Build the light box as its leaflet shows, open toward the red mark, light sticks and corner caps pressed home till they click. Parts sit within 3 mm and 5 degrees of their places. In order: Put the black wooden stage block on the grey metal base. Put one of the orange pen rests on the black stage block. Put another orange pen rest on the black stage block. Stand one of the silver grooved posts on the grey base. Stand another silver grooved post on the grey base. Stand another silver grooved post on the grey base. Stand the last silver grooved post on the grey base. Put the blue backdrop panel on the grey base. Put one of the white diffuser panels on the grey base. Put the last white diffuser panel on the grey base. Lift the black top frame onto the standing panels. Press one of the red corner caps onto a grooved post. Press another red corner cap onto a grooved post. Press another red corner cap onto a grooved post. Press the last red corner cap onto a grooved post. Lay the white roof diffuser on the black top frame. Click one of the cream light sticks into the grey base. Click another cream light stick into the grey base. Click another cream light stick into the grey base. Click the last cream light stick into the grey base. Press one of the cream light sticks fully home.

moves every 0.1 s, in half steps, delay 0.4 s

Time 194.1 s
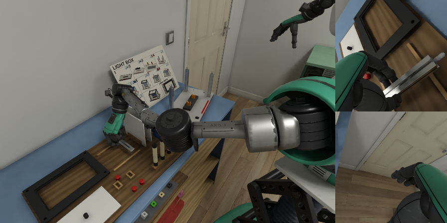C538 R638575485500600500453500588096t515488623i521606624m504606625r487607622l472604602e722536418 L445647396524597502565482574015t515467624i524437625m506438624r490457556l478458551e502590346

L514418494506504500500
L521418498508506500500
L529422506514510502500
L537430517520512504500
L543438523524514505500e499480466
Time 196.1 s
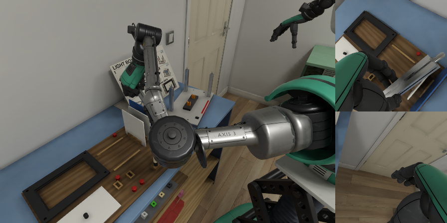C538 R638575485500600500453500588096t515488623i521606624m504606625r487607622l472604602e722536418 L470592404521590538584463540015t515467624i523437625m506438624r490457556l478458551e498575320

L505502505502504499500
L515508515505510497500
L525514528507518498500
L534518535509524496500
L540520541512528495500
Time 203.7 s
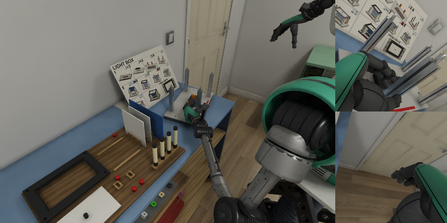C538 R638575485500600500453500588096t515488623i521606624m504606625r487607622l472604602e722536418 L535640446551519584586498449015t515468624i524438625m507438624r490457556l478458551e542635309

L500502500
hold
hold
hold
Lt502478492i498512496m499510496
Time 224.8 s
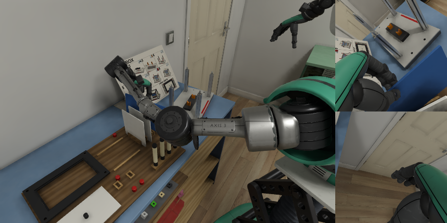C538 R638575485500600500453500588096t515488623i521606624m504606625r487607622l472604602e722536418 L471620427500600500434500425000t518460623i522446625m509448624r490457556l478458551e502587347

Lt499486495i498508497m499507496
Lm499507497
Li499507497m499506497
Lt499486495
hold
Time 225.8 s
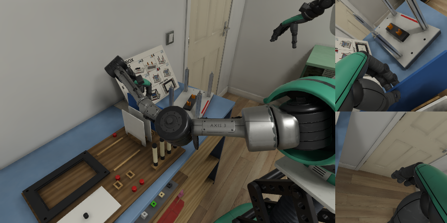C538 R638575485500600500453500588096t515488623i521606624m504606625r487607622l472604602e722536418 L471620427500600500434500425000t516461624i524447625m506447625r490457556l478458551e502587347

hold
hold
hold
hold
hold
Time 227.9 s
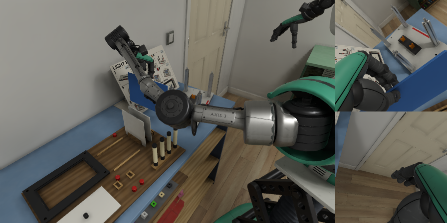C538 R638575485500600500453500588096t515488623i521606624m504606625r487607622l472604602e722536418 L476594432500600500437500422000t516461624i523446625m506447625r490457556l478458551e502578354

L521474527502476501500
L522482525502476501500
L521492523500478500500
L518496524502478501500
L518498524502478501500
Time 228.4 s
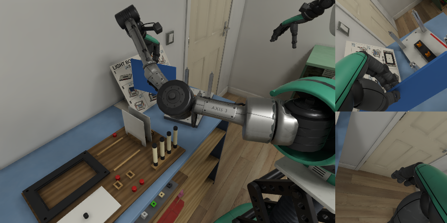C538 R638575485500600500453500588096t515488623i521606624m504606625r487607622l472604602e722536419 L482581440500600500453500412000t515461624i523446625m506447625r490457556l478458551e503573357

L519500522500476500500
L519500522500476500500
L519500522502478501500
L518498524502478501500
L518498524500476500500
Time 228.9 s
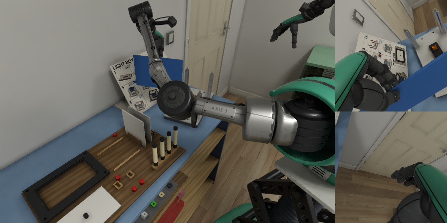C538 R638575485500600500453500588096t515488623i521606624m504606625r487607622l472604602e722536418 L487578447500600501472501404000t515461624i523446625m506447625r490457556l478458551e503574357

L518496524502476501500
L518496524502478501500
L518496524500478500500
L518496524500476500500
L516496523499476502500
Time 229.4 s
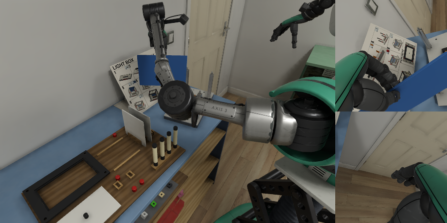C538 R638575485500600500453500588096t515488623i521606624m504606625r487607622l472604602e722536418 L492579453499600501494501400000t515461624i523446625m506447625r490457556l478458551e504574359

L516494523501476502500
L518494524502476501500
L518496524502478501500
L518498524500478500500
L518500524500476500500
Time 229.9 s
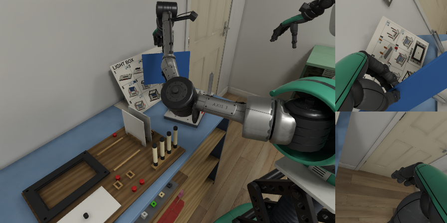C538 R638575485500600500453500588096t515488623i521606624m504606625r487607622l472604602e722536418 L497578460499600501516501401000t515461624i523446625m506447625r490457556l478458551e506574363

L518500526500476500500
L517500528502476501500
L517498528501478502500
L518498526499478502500
L519498528500476500500
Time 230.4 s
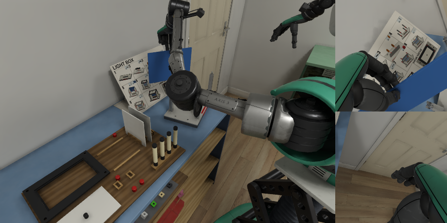C538 R638575485500600500453500588096t515488623i521606624m504606625r487607622l472604602e722536418 L501578466499600502537502407000t515461624i523446625m506447625r490457556l478458551e509572369

L518498530502476501500t499487495i500505498
L519498528502478501500
L518500526500478500500e528480527
L518502526500476500500
L517500528501476502500
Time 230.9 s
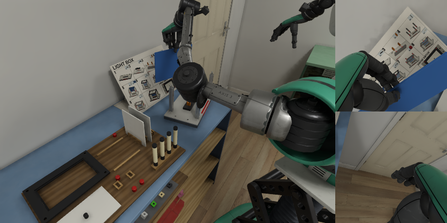C538 R638575485500600500453500588096t515488623i521606624m504606625r487607622l472604602e722536418 L506578474498600502556502417000t515461624i523446625m506447625r490457556l478458551e515570377

L519502528501476502500
L517500528500478500500
L518500526500478500500
L516500525502478501500
L513502520502482501500
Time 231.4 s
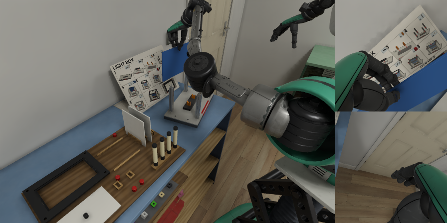C538 R638575485500600500453500588096t515488623i521606624m504606625r487607622l472604602e722536418 L511578481497600502573503432000t515461624i524446625m506447625r490457556l478458551e524565385

L508506515499486502500
L505508510499492502500
L503510505500496500500
L500508500
L500504500
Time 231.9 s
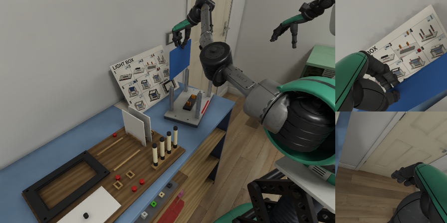C538 R638575485500600500453500588096t515488623i521606624m504606625r487607622l472604602e722536418 L515579488497600502585503447000t515461624i524446625m506447625r490457556l478458551e537560393

hold
hold
hold
hold
hold
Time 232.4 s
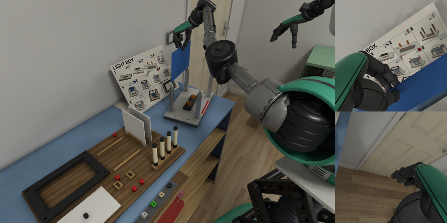C538 R638575485500600500453500588096t515488623i521606624m504606625r487607622l472604602e722536418 L515582490497600501587503451000t515461624i524446625m506447625r490457556l478458551e540560395

L499500498
hold
L501498498
hold
hold
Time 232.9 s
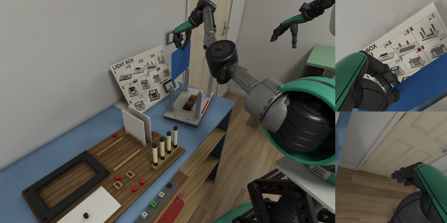C538 R638575485500600500453500588096t515488623i521606624m504606625r487607622l472604602e722536418 L516582490497600501587503451000t515461624i524446625m506447625r490457556l478458551e540560395

hold
hold
hold
hold
hold
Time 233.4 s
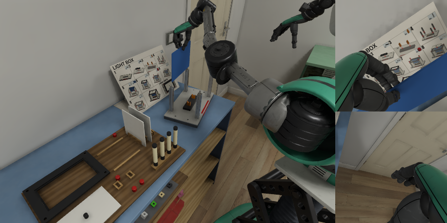C538 R638575485500600500453500588096t515488623i521606624m504606625r487607622l472604602e722536418 L516582490497600501587503451000t515461624i524446625m506447625r490457556l478458551e540560395

hold
hold
hold
hold
Lt500487495i498505498
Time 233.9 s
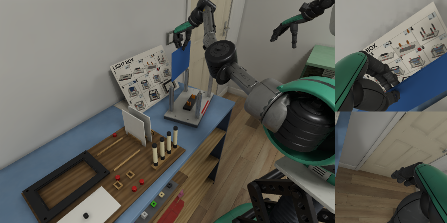C538 R638575485500600500453500588096t515488623i521606624m504606625r487607622l472604602e722536418 L516582490497600501587503451000t515461624i524446625m506447625r490457556l478458551e540560395

hold
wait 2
L498498499500498500500
L498498499500496500500
L498500499500494500500
L498500499
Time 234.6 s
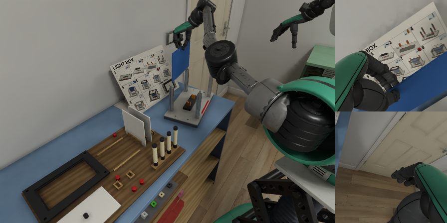C538 R638575485500600500453500588096t515488623i521606624m504606625r487607622l472604602e722536418 L516582490497600501587503451000t515461624i523446625m506447625r490457556l478458551e540560395

L498500499499496502500
L498500499499496502500
L500502500500496500500
L500504500
L500508500
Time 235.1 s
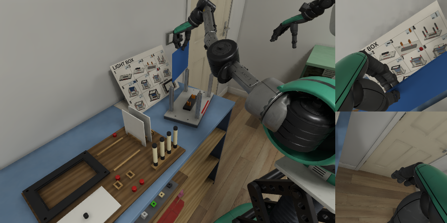C538 R638575485500600500453500588096t515488623i521606624m504606625r487607622l472604602e722536418 L515582490497600501589503454000t515461624i523446625m506447625r490457556l478458551e541560396

L501510498
L501510498
L501510498
L500510500
L500508500
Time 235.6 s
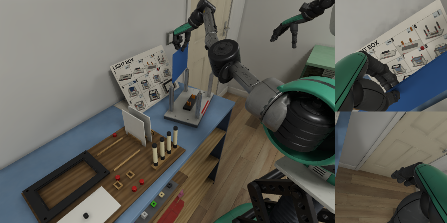C538 R638575485500600500453500588096t515488623i521606624m504606625r487607622l472604602e722536418 L515584490497600501590503456000t515461624i523446625m506447625r490457556l478458551e543560396

L500504500
hold
hold
L500500500
hold
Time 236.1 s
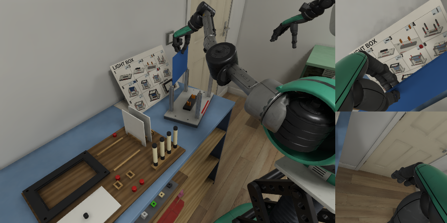C538 R638575485500600500453500588096t515488623i521606624m504606625r487607622l472604602e722536418 L515587490497600501590503456000t515461624i523446625m506447625r490457556l478458551e541562396

L501500498
L501500498500502500500
L499502498
L498502499502502501500
hold
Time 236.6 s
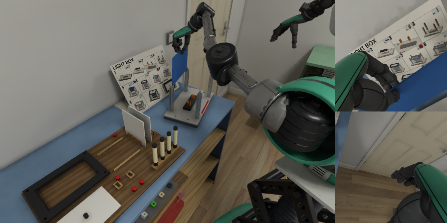C538 R638575485500600500453500588096t515488623i521606624m504606625r487607622l472604602e722536418 L515587490497600501590503456000t515461624i523446625m506447625r490457556l478458551e541562396

L500498500500502500500
hold
hold
hold
hold
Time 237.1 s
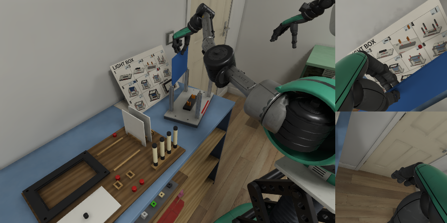C538 R638575485500600500453500588096t515488623i521606624m504606625r487607622l472604602e722536418 L514588490496600501589504455000t515461624i523446625m506447625r490457556l478458551e539564395

L500500500
L501502498
L501504498
L501506498
L502506501
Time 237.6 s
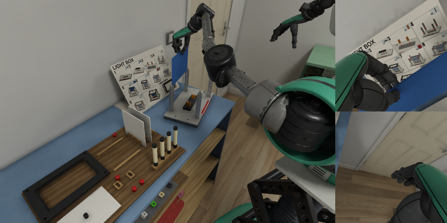C538 R638575485500600500453500588096t515488623i521606624m504606625r487607622l472604602e722536418 L514588490496600501589504454000t515461624i523446625m506447625r490457556l478458551e540563395

L502504501
L500502500
hold
hold
hold
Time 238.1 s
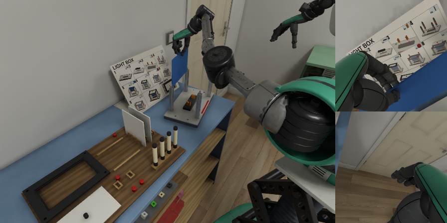C538 R638575485500600500453500588096t515488623i521606624m504606625r487607622l472604602e722536418 L515589490496600501589504454000t515461624i523446625m506447625r490457556l478458551e539565395

L501500498
L501502498
L502510501
L502518501
L502524501
L501526498
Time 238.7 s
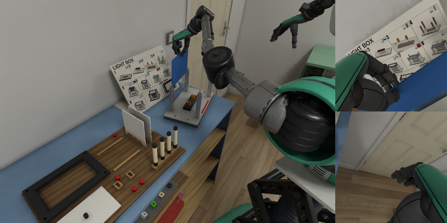C538 R638575485500600500453500588096t515488623i521606624m504606625r487607622l472604602e722536418 L514590490496600501589504454000t515461624i523446625m506447625r490457556l478458551e539565395

L501526498
L499524498
L501524498
L501526498
L500524500
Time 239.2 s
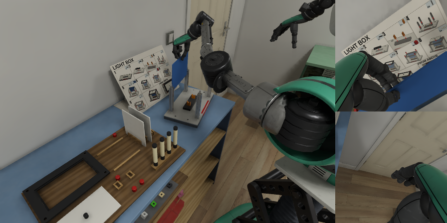C538 R638575485500600500453500588096t515488623i521606624m504606625r487607622l472604602e722536418 L515596490496600501589504454000t515461624i523446625m506447625r490457556l478458551e537568395

L500522500
L500514500
hold
L500500500
hold
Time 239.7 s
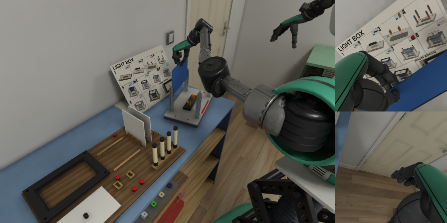C538 R638575485500600500453500588096t515488623i521606624m504606625r487607622l472604602e722536418 L515603490496600501589504454000t515461624i523446625m506447625r490457556l478458551e536573394

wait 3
L502502499
L502512499
L501522498
L499528498e495508496
L499530498
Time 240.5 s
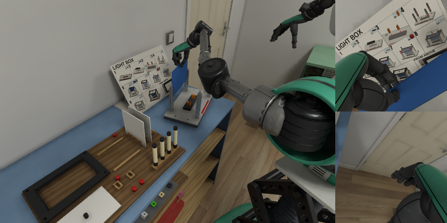C538 R638575485500600500453500588096t515488623i521606624m504606625r487607622l472604602e722536418 L515605490496600501589504454000t515461624i523446625m506447625r490457556l478458551e536574394

L499532498
L500534500
L502530501
L502530501
L502530501m499508496
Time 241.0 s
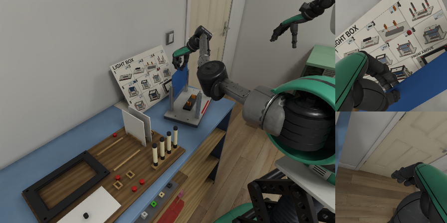C538 R638575485500600500453500588096t515488623i521606624m504606625r487607622l472604602e722536418 L515611490496600501589504454000t515461624i523446625m506447625r490457556l478458551e535576393

L502528501
L501528498
L499524498
L499514498
L501506498
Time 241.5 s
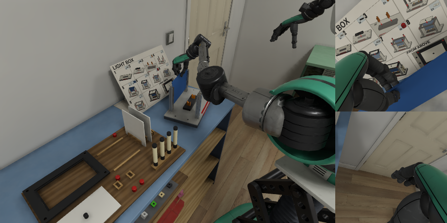C538 R638575485500600500453500588096t515488623i521606624m504606625r487607622l472604602e722536418 L515620490496600501589504454000t515461624i523446625m506447625r490457556l478458551e535580392

hold
hold
hold
Lt500494498i500502499m500504498
Lt501500500i500501500m500501500
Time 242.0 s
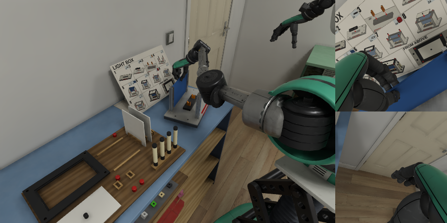C538 R638575485500600500453500588096t515488623i521606624m504606625r487607622l472604602e722536418 L515625490496600501589504454000t515461624i523446625m506447625r490457556l478458551e535583392

Lt500501500i500499500m500499500
Lt500501500i500498500m500498500
Lt500501500i500497500m500498500
Lt500502500i500497500m500497500
Lt500508500i500492500m500491500r500501504l500501502
Lt500508500i500492500m500491500l501502505
Lr500502507l500501504
hold
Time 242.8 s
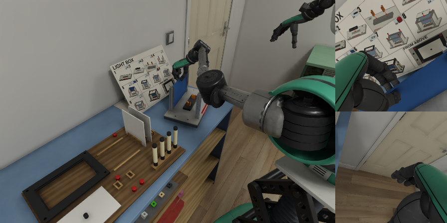C538 R638575485500600500453500588096t515488623i521606624m504606625r487607622l472604602e722536418 L515625490496600501589504454005t515463625i523443625m506444626r490457556l478458551e535583392

Lr500499503l500500502
Lr500500502
Lr500500502l500500502
Ll500500502
Lr500501501
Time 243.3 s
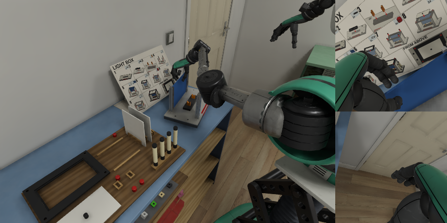C538 R638575485500600500453500588096t515488623i521606624m504606625r487607622l472604602e722536418 L515625490496600501589504454022t515472625i523435625m506435626r490459563l478460556e535583392

Lr500501501
Ll501501501
L500498500
L500496500
L500484500
L500468500
L501450498
L501438498
L498436493500502500500
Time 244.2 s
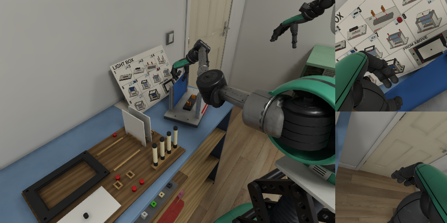C538 R638575485500600500453500588096t515488623i521606624m504606625r487607622l472604602e722536418 L515625490496600501589504454022t515472625i523435625m506435626r490460566l479461560e535583392

L496444486499508502500e474478488
L489458474500516500500
L483476458498526499500
L479486444498532499500
L478490438498536499500
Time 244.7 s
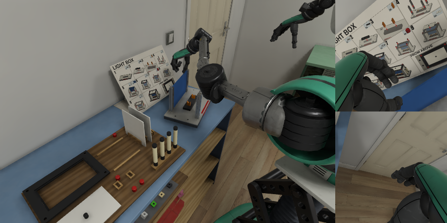C538 R638575485500600500453500588096t515488623i521606624m504606625r487607622l472604602e722536418 L515610489496600501588504453022t515472625i523435625m506435626r490460566l479461560e534578392

L481490436499538498500
L481490436499538498500
L479492436499538498500
L479492436498538499500
L479492436498538499500
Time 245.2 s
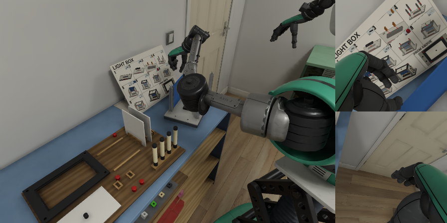C538 R638575485500600500453500588096t515488623i521606624m504606625r487607622l472604602e722536419 L510605476496600502573504431022t515472625i523435625m506435626r490460566l479461560e518580379

L479492436499538498500
L479492436499538498500e471496425
L480492438499538498500
L478494438499538498500
L474496437498538499500
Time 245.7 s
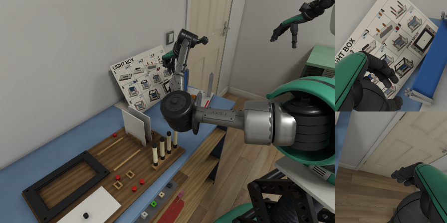C538 R638575485500600500453500588096t515488623i521606624m504606625r487607622l472604602e722536418 L505602459497600502545503411022t515472625i523435625m506435626r490460566l479461560e505583359

L471502435498538499500
L467508434499538498500
L465514434499536498500t500499500i500501500
L463516433499536498500
L463514433499538498500m500501499
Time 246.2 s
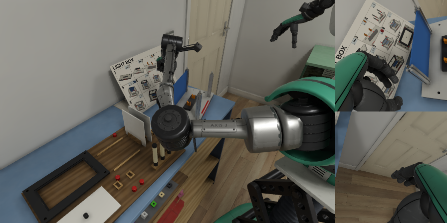C538 R638575485500600500453500588096t515488623i521606624m504606625r487607622l472604602e722536418 L499601442498600502511502401022t515472625i523435625m506435626r490460566l479461560e499582340

L463514433498536499500
L465516434498536499500
L465518432498536499500
L465516432498538499500t500497499
L465516432498538499500t500493498i500503499m500502499r500499498l500500498
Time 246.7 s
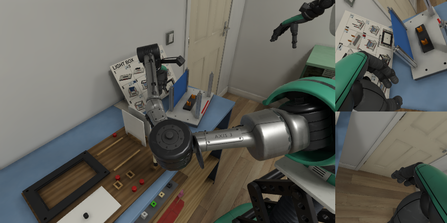C538 R638575485500600500453500588096t515488623i521606624m504606625r487607622l472604602e722536418 L489605425499600501477501403020t515471625i523436625m506435625r490460566l479461560e499581324

L468514439499534498500t500498500i500501500m501500500r500499500l500499500
L470514446498530499500t500496500i500502500m500502500r500500499l500500499
L478510460498522499500t500502501i500499501m500499501r500500501l500500501
L487506480498512499500t500503501m500500501
L494502492498506499500r500500501
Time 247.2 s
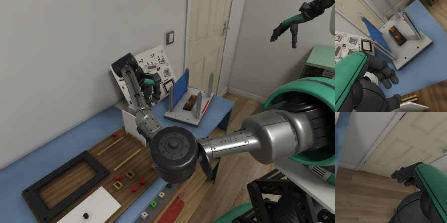C538 R638575485500600500453500588096t515488623i521606624m504606625r487607622l472604602e722536418 L480609407500600501446501416015t515467623i523437625m506437624r490460565l479461559e499579315

Lt500502500
hold
hold
hold
B502500500
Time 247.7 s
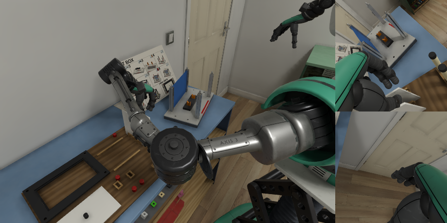C538 R638575485500600500453500588096t515488623i521606624m504606625r487607622l472604602e722536418 L476611399500600500434500425017t515469625i523437626m506437626r490460566l479461559e500579314

B509500500
B519500500
B527500500
B532500500
B534500500
B532500500
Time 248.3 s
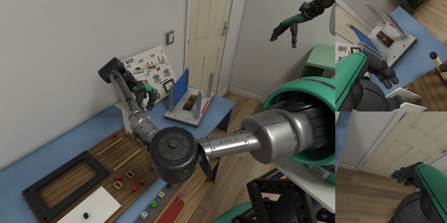C538 R637575486500600500453500588096t515488623i521606624m504606625r487607622l472604602e721536420 L475610401500600500434500425018t515469624i523437626m506437626r490460566l479461559e499579316

B527500500
B518500500
B508500500
hold
L504496493
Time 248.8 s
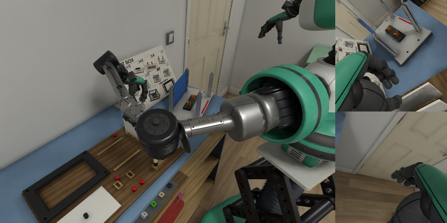C538 R629576503500600499453501588096t515488623i521606624m504606625r487607622l472604602e713536434 L466611417500600500434500425018t515469624i523436626m506437626r490460566l478461559e491579330

hold
hold
hold
L499504502
L500512500
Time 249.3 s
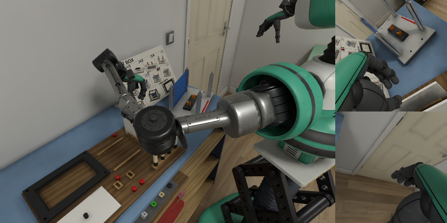C538 R628575504500600500453500588096t515488623i521606624m504606625r487607622l472604602e711536438 L466611419500600500434500425018t515469624i523436626m506437626r490460566l478461559e489579335

L500532500
L498548501
L495552503
L497546503
L499538502
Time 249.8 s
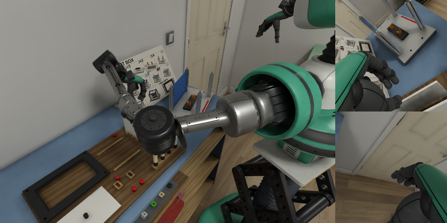C538 R627575505500600500453500588096t515488623i521606624m504606625r487607622l472604602e711536438 L465613420500600500434500425018t515469624i523436626m506437626r490460566l478461559e489579335

L500530500
L500528500
L500526500
L500518500
L500510500
